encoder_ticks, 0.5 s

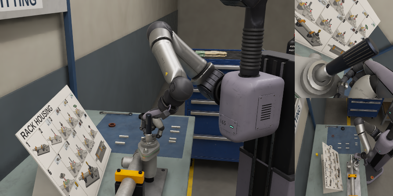R joints 138 21 60 124 -76 -92 147, 385 -55 137, 0 0 -100, 49 -87 0, 1, tips 14 28 89, 16 45 91, 6 37 56, -9 35 50. Torso joints 734. Base. Camera 782 759 572, -41 -86 -31, -90 43 -1
3621,2282,2726,3455,1187,1004,3721,1,14,28,89,16,45,91,6,37,56,-9,35,50,734,0,0,2048

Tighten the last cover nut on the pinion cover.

3607,2252,2722,3407,1250,972,3803,3,14,26,90,15,51,91,6,37,61,-9,33,54,735,0,0,2048
